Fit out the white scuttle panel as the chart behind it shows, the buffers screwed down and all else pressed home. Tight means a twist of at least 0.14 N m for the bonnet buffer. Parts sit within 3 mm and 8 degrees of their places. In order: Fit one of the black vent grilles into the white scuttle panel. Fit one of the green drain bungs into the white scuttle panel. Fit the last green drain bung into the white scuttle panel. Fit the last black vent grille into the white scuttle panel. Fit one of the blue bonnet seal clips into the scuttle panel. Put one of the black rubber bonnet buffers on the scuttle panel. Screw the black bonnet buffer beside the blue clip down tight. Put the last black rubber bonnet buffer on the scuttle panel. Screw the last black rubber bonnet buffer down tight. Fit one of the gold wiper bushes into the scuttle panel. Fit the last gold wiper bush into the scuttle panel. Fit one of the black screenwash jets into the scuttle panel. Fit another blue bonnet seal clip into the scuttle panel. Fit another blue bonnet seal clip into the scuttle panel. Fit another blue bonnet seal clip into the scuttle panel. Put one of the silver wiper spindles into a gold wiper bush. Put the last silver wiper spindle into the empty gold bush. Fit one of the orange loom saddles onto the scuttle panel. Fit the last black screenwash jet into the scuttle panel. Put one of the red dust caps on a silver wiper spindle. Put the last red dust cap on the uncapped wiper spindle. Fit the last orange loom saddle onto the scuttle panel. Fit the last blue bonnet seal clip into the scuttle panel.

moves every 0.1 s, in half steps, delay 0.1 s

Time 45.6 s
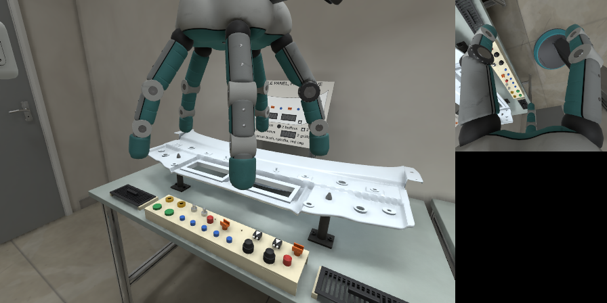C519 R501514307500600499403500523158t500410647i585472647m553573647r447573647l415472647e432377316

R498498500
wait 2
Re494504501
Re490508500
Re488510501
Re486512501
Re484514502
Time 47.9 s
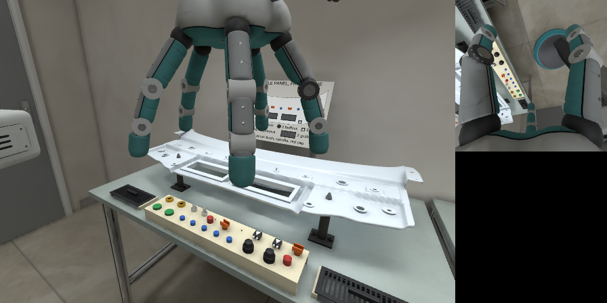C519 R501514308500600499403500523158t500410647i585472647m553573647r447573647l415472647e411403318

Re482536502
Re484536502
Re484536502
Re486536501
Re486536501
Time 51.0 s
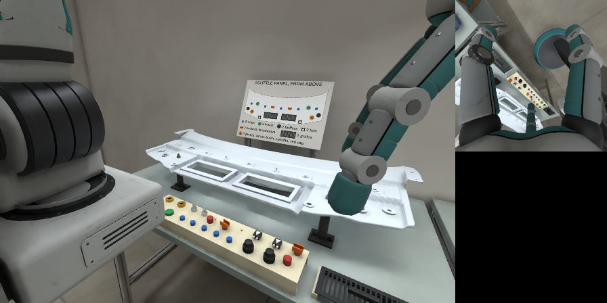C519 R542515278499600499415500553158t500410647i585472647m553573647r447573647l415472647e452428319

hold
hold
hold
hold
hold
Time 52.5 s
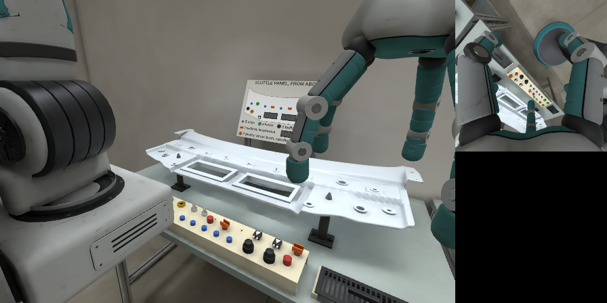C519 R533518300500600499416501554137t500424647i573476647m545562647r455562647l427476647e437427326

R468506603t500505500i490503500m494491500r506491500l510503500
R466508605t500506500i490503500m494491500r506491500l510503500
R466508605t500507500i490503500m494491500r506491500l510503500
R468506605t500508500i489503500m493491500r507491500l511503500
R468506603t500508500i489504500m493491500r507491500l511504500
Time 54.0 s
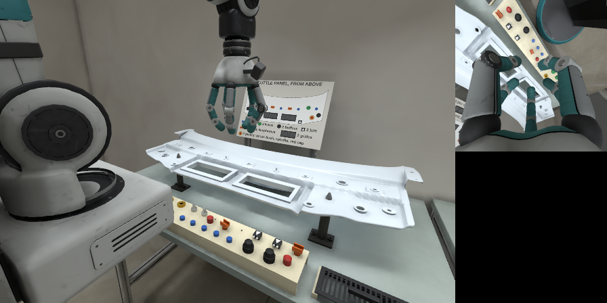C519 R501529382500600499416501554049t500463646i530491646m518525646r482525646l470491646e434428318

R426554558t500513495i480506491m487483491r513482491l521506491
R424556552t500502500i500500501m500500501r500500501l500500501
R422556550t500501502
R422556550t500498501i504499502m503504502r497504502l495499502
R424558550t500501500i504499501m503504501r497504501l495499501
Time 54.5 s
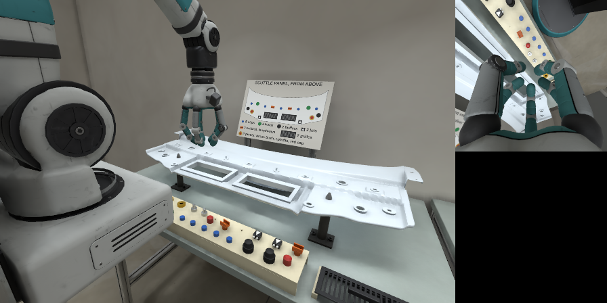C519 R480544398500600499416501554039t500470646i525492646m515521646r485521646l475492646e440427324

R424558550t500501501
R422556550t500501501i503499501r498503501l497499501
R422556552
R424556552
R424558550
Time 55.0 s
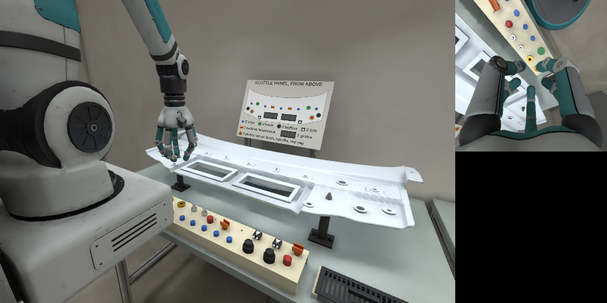C519 R459560412500600499416501554041t500471647i527491646m517523646r483523646l473492646e444429341

R424558550
R422556550
R422556550
R424556550
R424558550
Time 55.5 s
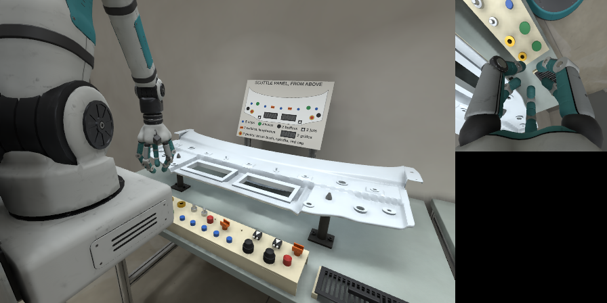C519 R437576426500600499416501554042t500471647i527491646m517523646r483523646l473491646e439436363

R422558550
R424556550
R429550546
R436546541
R449538533
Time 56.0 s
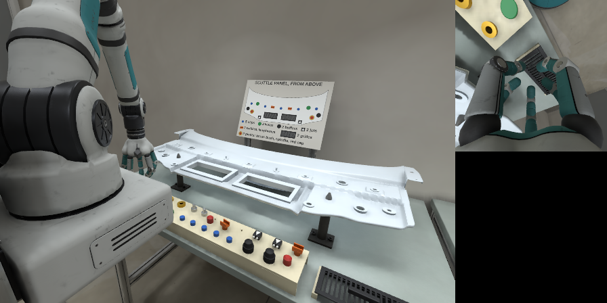C519 R417591440500600499416501554042t500471647i527491646m517523646r483523646l473491646e428448381

R463528524
R477518514
R485512508
R491508506
R493508506
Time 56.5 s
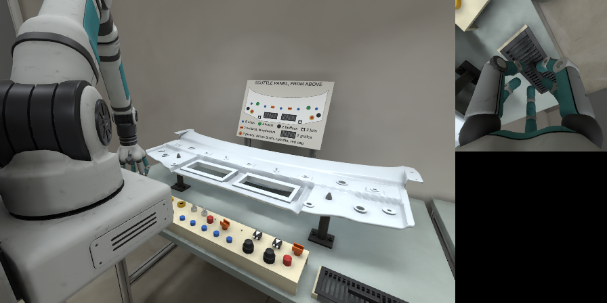C519 R408598445500600500416500554042t500471647i527491646m517523646r483523646l473491646e425454386

R495506505
R499506502
hold
R501500498
hold
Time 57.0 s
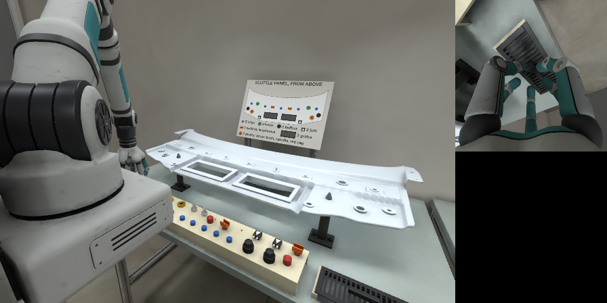C519 R408600447500600500416500554042t500471647i527491646m517523646r483523646l473491646e424455388

hold
hold
hold
R501496496
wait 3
R503506495
R504514493
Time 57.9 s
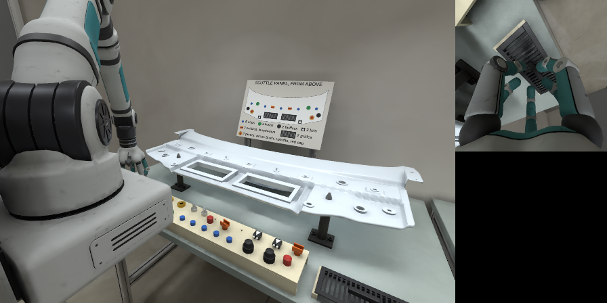C519 R408600447500600500416500554042t500471647i527491646m517523646r483523646l473491646e424455388

R504528493500502500500
R504536493
R503536495
R501530496
R500520498
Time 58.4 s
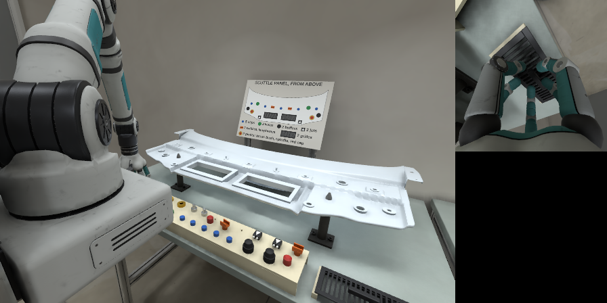C519 R409608445500600500416500554042t500471647i527491646m517523646r483523646l473491646e423461392

R500510498
R501504498
hold
hold
Rt500502500i499500500r501499500l501500500
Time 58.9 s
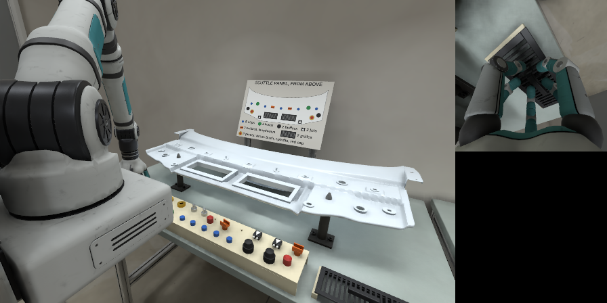C519 R409611445500600500416500554042t500471647i527491646m517523646r483523646l473491646e423462393

Rt500505500i496501500m498497500r503497500l504501500
Rt500505500
Rt500505500i496501500m498497500r503496500l504501500
Rt500505500i496501500m497497500r502496500l504501500
Rt500505500i496501500m498497500r503496500l504501500
Rt500505500i496501500m497497500r503496500l504501500
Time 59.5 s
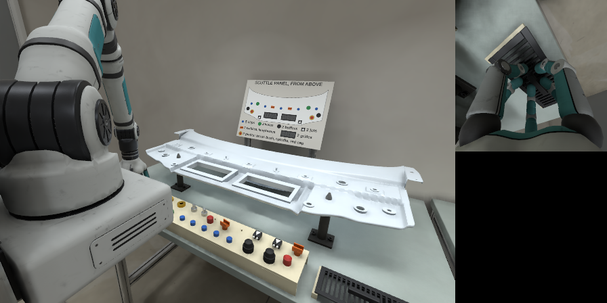C519 R409611445500600500416500554030t500479647i522493646m514520646r486519647l478493646e423462393

Rt500505500i496501500m498497500r503496500l504501500
Rt500505500i496502500m500501500r501500500l504501500
Rt500505500i496502500m500501500r500501500l504502500
Rt500505500i496502500l505502500
Rt500506500i495501500l505502500
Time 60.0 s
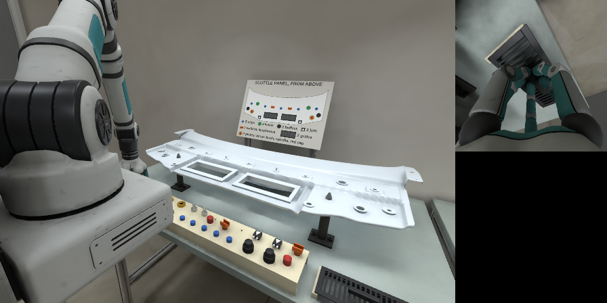C519 R409611445500600500416500554023t500486647i516495647m514518647r487517647l483495647e423462393

Rt500500499i495501500l505501500
Ri495501500l505501500
Ri499500500l505502500
Rt500504498i493502496m496495497r505494496l506502496
Rt500515492i480506486m488484489r513483488l519506486
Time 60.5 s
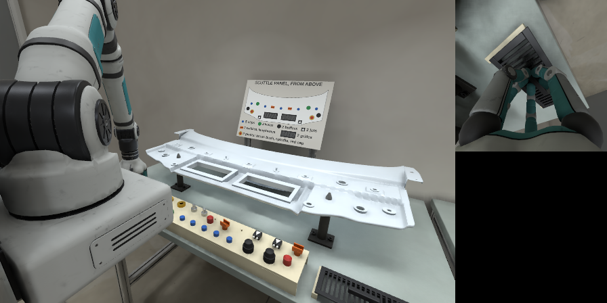C519 R409611445500600500416500554023t500487646i513496648m514519647r487518647l488496648e423462393

Rt500523485i469510475m481474479r519474478l530509474
Rt500522484i466510471m480475478r520475477l533509471
Ri466508472m481481482r519479480l533507472
R498498499i467507473m481483483r520480480l532506474
hold
Ri467506473
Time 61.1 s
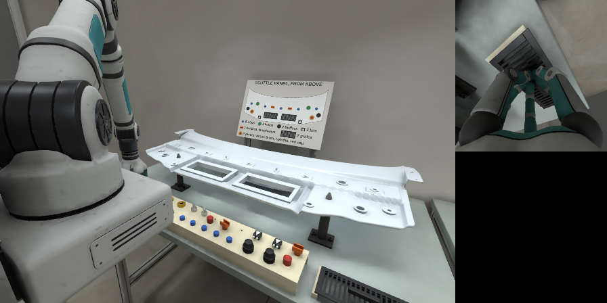C519 R409611445500600500416500554009t500493644i511498645m512510643r489510643l490498645e423462393

Rm480484483l533505473
hold
R498494499
R498486499i466505472m479485483r521481480l533504473
R498472499
R500446498
R502424500i466504472m479485483r522482480l533503473
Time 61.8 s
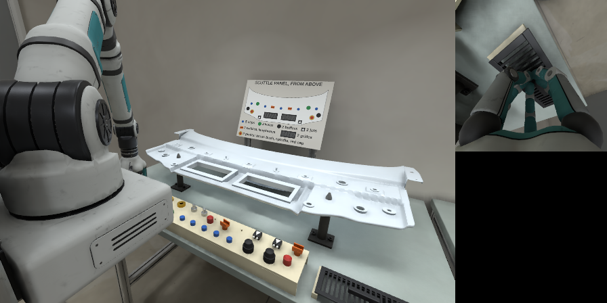C519 R408605445500600500416500554009t500493644i511498645m511510643r489510644l490498645e424458390

R514410497
R526404498m478486484l534502473
R540404496
R552408495500500498500i465503471r523483480l534501472
R565416494
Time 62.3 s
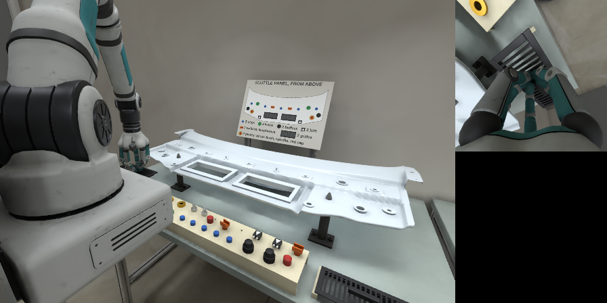C519 R417580445500600500416500554009t500493644i511498645m511510643r489510644l490498645e431443375

R574424492i465502471m477487483
R586442491
R596462488
R602480489i465502471m476488483r524484480l535500472
R604492487
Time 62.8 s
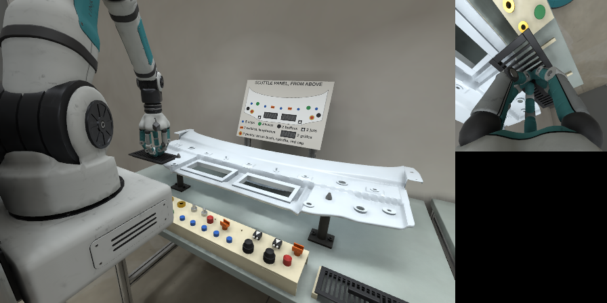C519 R441567443500600500416500554009t500493644i511498645m511510643r489510644l490498645e441437366

R606500486
R606502486t500520485i464501471m476489484l535499472
R606502486
R604502487
R594502487i464500470m475490484r525485480
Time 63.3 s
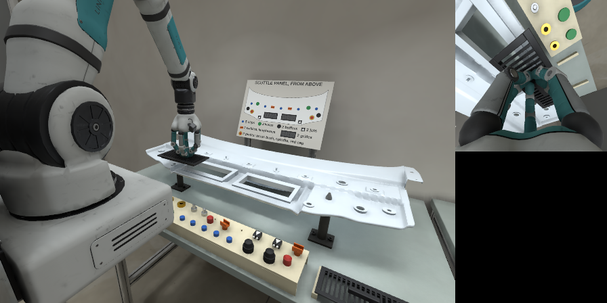C519 R470567440500600500416500554009t500493644i511498645m511511643r489510644l490498645e451437365

R582502488
R566502492r526485480l535498471
R552502493
R533502494
R520500497i463500469m474491484r526486480
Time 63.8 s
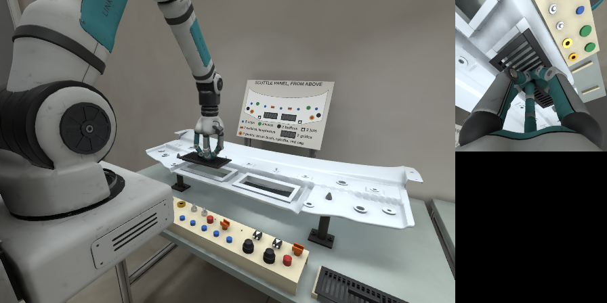C519 R487569438500600500416500554009t500493644i511498645m511511643r489510644l490497645e458439366

R514502499
R510504500i463499469m473492484r527486480l536497471
R504506501
R500506502
hold
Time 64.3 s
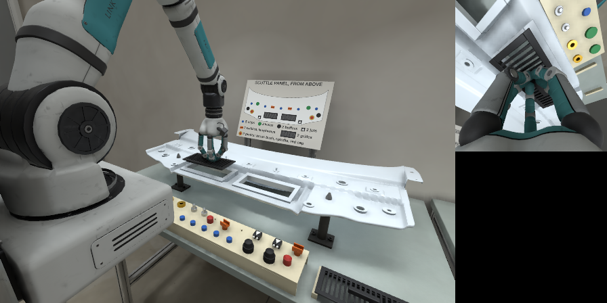C519 R489570439500600500416500554009t500493644i511497645m511511643r489510644l490497645e459440368

hold
Rt500521484m472493484r528487480l536496470
hold
R501500498i462498468
R501508496504498501500
R503514495507498502500
R503518495i462498468m472494484r529488480
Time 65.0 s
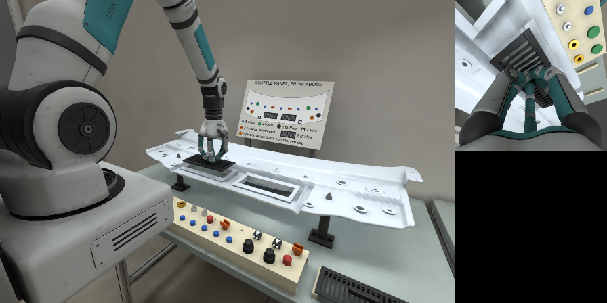C519 R489572438500600502416499554009t500493644i511497645m511511643r489510644l490497645e460440368

R503520495504498501500
R501518498
R500512498
R500512498r530489480l537495470
R501516496
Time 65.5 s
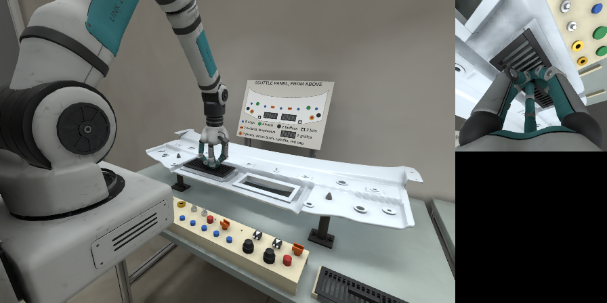C519 R489577438499600504415497553009t500493644i511497646m511511643r489510644l490497645e461442370

R501518496
R500522498
R500528498
R501530498t500520485i468510473m482480481r519478478l531510473
R501532498
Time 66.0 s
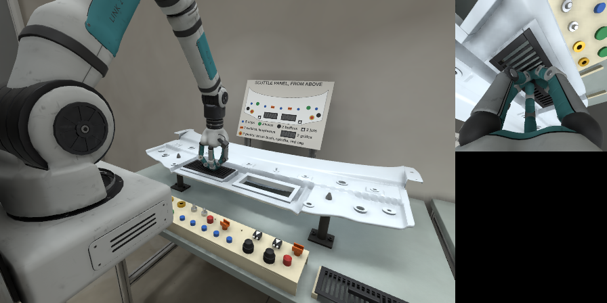C519 R489579438499600505415497553008t500493643i511498645m511510643r489510643l490497645e462443371

R500528498
R500518498
R498508499
R498498499
R498492499
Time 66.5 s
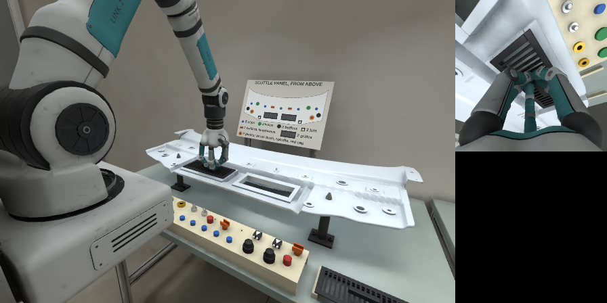C519 R489579438499600504415497553007t500494643i511499645m512510643r489510643l490499645e461443371

hold
hold
R499496496
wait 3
R499498496500500500500t500516488i472507478m484483484r517482482l528506478
Rt500507496i487503493m493493495r508492494l513503493
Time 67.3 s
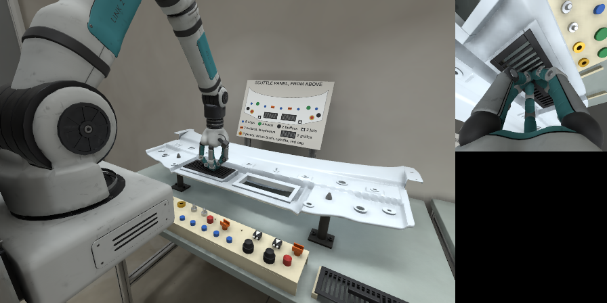C519 R489578438499600504415498553008t500494643i511499645m511510643r489510643l489499645e461442371

Rt500499500i499500500m500500501r500499500l501500500
Ri501500500m499500500r501500500l499500500
Rt500499499i501500499m499500499r501500499l499500499
Ri501500499m499500499r502500499l499500499
Rt500499499i502500499m500502499r501501499l498500499
Rt500492501i507498500m503506501r498506500l494498500
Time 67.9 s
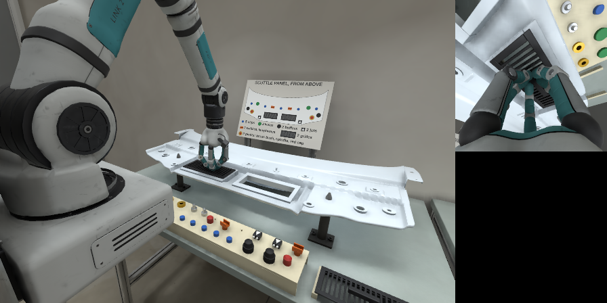C519 R489578438499600504415498553012t500491643i513498646m513511643r487511644l486497646e461442371

Rt500486502i510496501m506511502r495513501l490496500
Rt500486503i509495501m506511503r494516502l491496501
Rt500491502m504508502l494496501
Rt500495501i505497501m501504501r499504501l497498501
R501496498i504498501r501498501
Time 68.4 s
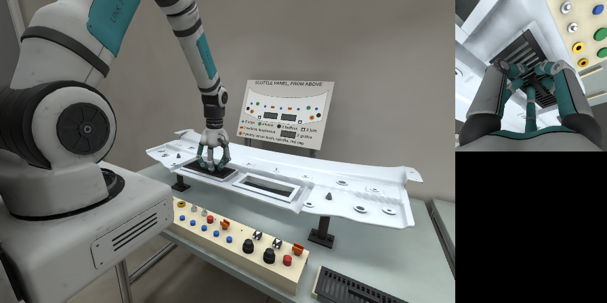C519 R489578438499600504415498553041t500477646i523493646m518523646r481527646l477493646e461442371

R501488498t500497501r499501501
R500474498i501499500m498498500r501499500l499499500
R495460495r503496500
R487452491t500503499i495502498m498497499r503495498l504501498
R470464481498502500500t500499500i500501500m499499500r502497500l499500500
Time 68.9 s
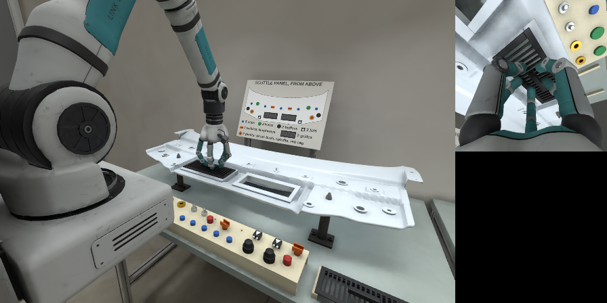C519 R488572438499600504415498553040t500474647i525491646m517522646r483524647l475492646e459439366

R451482469498504500500t500499500
R434500457498504500500i502499501
R420512450496504499500r501499500
R413524449496506499500
R412536454498506500500
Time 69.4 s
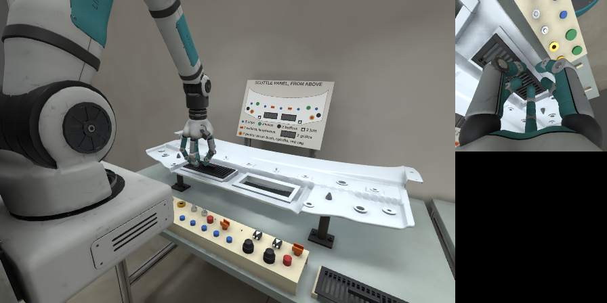C519 R471571428500600501417500556038t500473647i525492646m516522646r484522646l475492646e450434359

R416546459498506500500
R419554464498506500500
R427556471500506502500
R436554475
R448544480500504502500
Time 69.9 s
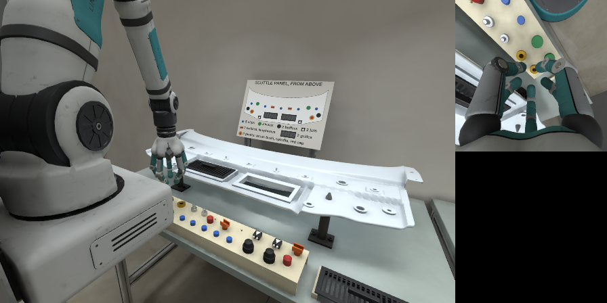C519 R449585419501600500421501561037t500473647i525492646m516522646r485521646l475492646e444437365

R459534483
R472524488500502502500
R484516494
R491512498
R494510500
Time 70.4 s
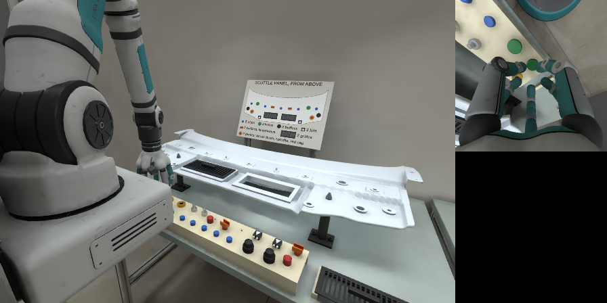C519 R440593416500600500422500562037t500473647i525492646m516522646r485521646l475492646e441440370

R496508501
R499506502
R500504500
hold
hold
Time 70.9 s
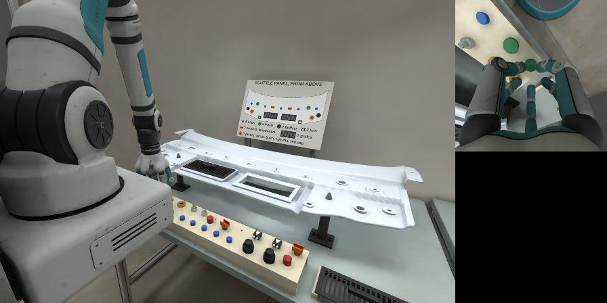C519 R439595417500600500422500562037t500473647i525492646m516522646r485521646l475492646e440441372

R501506498
R501516498
R501528498
R500536498
R500536498
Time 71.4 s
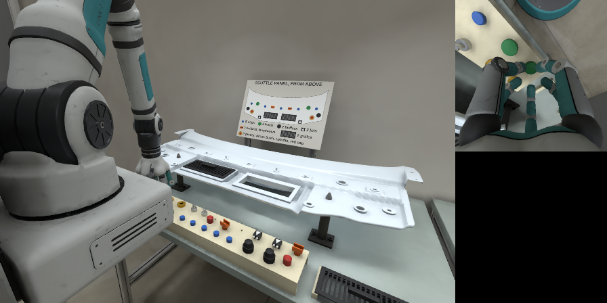C519 R439600417500600500422500562037t500473647i525492646m516522646r485521646l475492646e440444378

R501530498
R501520498
R501512498
hold
hold
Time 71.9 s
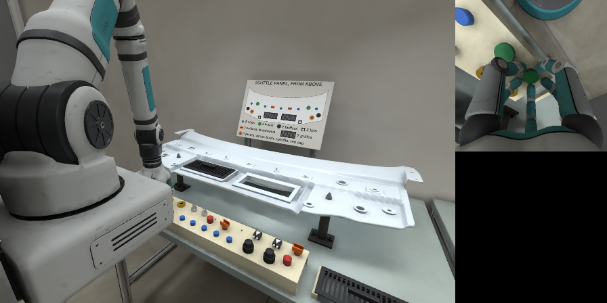C519 R439606417500600500422500562037t500473646i525492646m516522646r485521646l475492646e440448382

Rt500501500i499500500l501500500
Rt500504500i496501500m498497500r502497500l504501500
hold
Rt500504500i496501500r502497500l504501500
Rt500504500i496501500m497497500r502497500l504501500
Rt500504500i496501500r502497500l504501500
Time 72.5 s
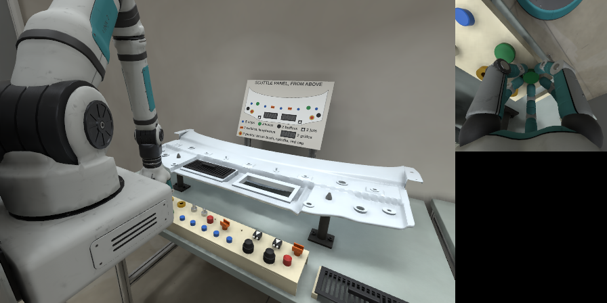C519 R439606417500600500422500562030t500478646i521493646m514519646r486519646l479493646e440448382

Rt500499500i501500500m498497500r500501500l499500500
Rt500501499i498501499m499499499r501498499l502501499
Rt500505498i493502497m496495497r504494497l507502497
Rt500508497i489504495m494492495r507491495l511504495
hold
Rt500507497i490503495l510503495
Rr506491495
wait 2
R500490498
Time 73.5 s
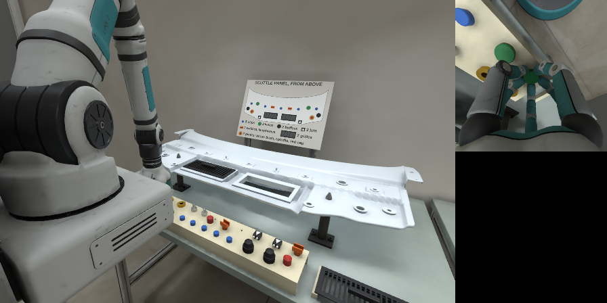C519 R439606417500600500422500562026t500480646i520494646m512517646r488518646l480494646e440448382

R500476498
R502450501
R504428509
R507418527
R511414545
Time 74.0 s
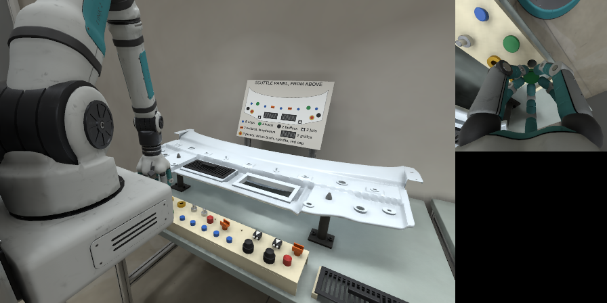C519 R440592420500600500422500562026t500480646i520494646m512517646r488517646l480494646e441440371

R514414558
R516420564
R518432574
R521446583
R521462592
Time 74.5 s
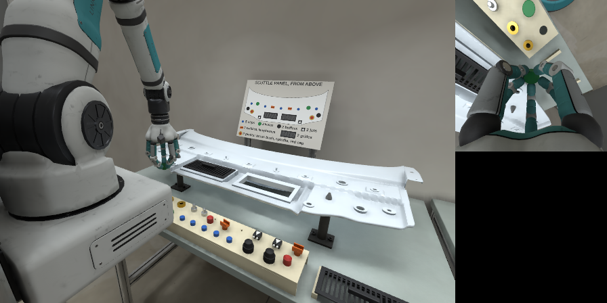C519 R445572439500600500422500562026t500480646i520494646m512517646r488517646l480494646e442438367

R522474598
R525482599
R525484599
R524486597
R524486597
